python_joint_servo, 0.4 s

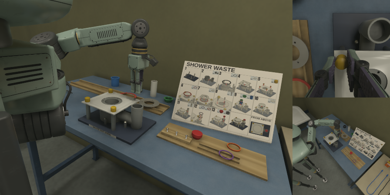R joints -58 108 68 111 65 102 31, 641 -10 1006, 1 -1 -100, -100 0 -1, 20. Torso joints 619. Base. Camera 40 -398 1252, 81 46 -37, 52 -85 7
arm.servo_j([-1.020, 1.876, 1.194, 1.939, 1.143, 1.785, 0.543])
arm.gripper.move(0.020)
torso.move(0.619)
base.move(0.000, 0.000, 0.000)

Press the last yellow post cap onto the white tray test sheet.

arm.servo_j([-1.046, 1.853, 1.214, 1.962, 1.170, 1.775, 0.559])
arm.gripper.move(0.000)
